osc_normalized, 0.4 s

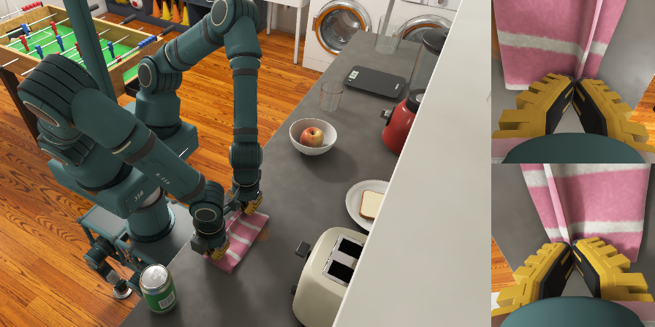R 488 -180 21, 0 0 -100, 100 -1 0, 0. L 490 -20 21, 0 1 -100, -100 1 0, 0. Camera 794 -549 800, -35 61 -71, 87 50 0

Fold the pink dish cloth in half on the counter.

[-0.045, -0.024, -0.002, 0.000, 0.000, 0.000, 0.98, -0.039, -0.023, -0.003, 0.000, 0.000, 0.000, 1.00]
